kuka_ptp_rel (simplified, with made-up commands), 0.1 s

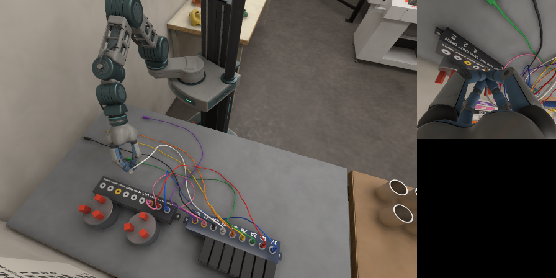R joints 43 -73 25 102 -15 17 -73, 606 225 119, 36 49 -80, -43 84 32, 8, tips 0 -12 158, 13 0 158, 0 14 158, -15 0 159. Torso joints 589. Base. Camera 672 662 806, -42 -36 -83, -67 74 2

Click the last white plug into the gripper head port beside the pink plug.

PTP_REL {A1 -0.92, A2 0.17, A3 3.05, A4 -0.64, A5 -0.82, A6 -6.48, A7 2.93}
GRIP(0.0)
SET_ring({ring_x 0.6, ring_y 0.0, ring_z -1.0})
